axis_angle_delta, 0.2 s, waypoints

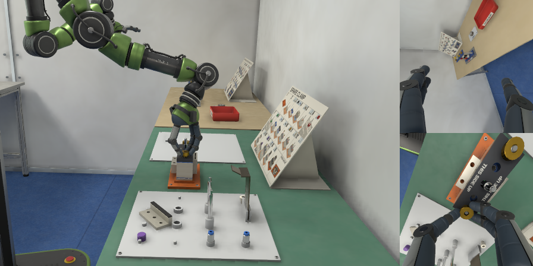R 553 -331 910, 1 -1 -100, 92 39 1, 15, tips 0 -18 145, 12 14 146, -12 14 146. L 469 491 1189, 71 50 -50, -41 -28 -87, 126, tips 0 75 145, 12 -74 147, -12 -74 147. Base. Camera 297 -1366 1282, 27 92 -28, 96 -27 4

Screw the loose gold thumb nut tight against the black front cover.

right position: 0.0 0.0 0.1; rotation: 0.01 0.01 -1.00 35.0; gripper: 0.1; thumb: 0.0 2.1 -0.9; index: 0.0 -1.5 -0.6; middle: 0.0 -1.5 -0.6
left position: 0.0 0.0 0.0
base: 0.0 0.0 0.0
